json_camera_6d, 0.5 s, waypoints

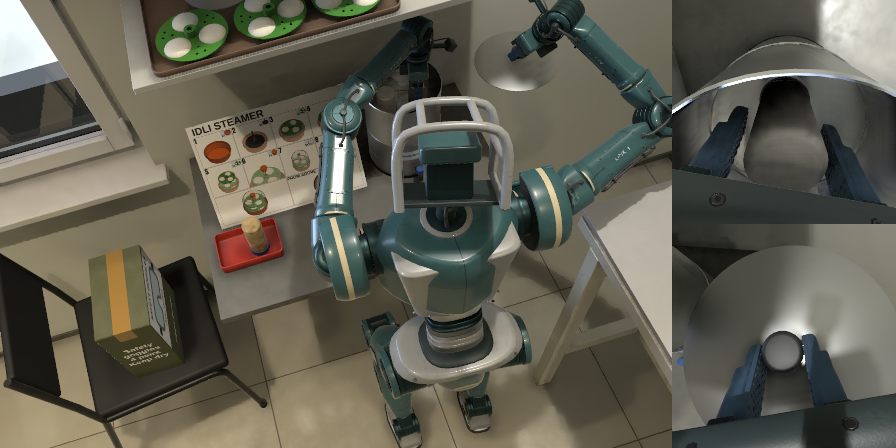R 443 -416 1567, -19 12 98, 82 -53 22, 31. L 212 -346 1691, 11 53 84, -1 85 -53, 59. Base. Camera 1491, -11 -52 -84
{"right": {"position": [0.443, -0.416, 1.567], "rotation": [-0.541, -0.841, -0.003, 0.820, -0.528, 0.221], "gripper": 0.031}, "left": {"position": [0.212, -0.346, 1.691], "rotation": [0.994, -0.052, -0.097, -0.007, 0.849, -0.528], "gripper": 0.059}, "base": [0.000, 0.000, 0.000]}

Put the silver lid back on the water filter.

{"right": {"position": [0.443, -0.415, 1.566], "rotation": [-0.544, -0.839, 0.009, 0.819, -0.528, 0.225], "gripper": 0.000}, "left": {"position": [0.211, -0.346, 1.691], "rotation": [0.994, -0.051, -0.098, -0.008, 0.849, -0.528], "gripper": 0.040}, "base": [0.000, 0.000, 0.000]}
